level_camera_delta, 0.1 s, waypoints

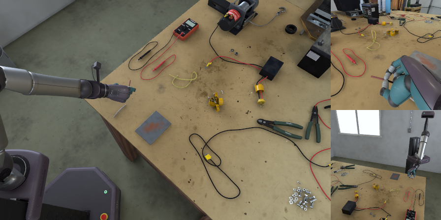R -184 983 592, 22 80 56, 95 -4 -31, 0, tips 18 38 106, 19 52 108, 6 45 62, -10 43 56, -22 42 51. Camera 1036, -1 90 44, 100 1 0

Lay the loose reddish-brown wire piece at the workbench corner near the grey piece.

R469512561492480505501t500504498i500496497m500500500r500500500l501500500
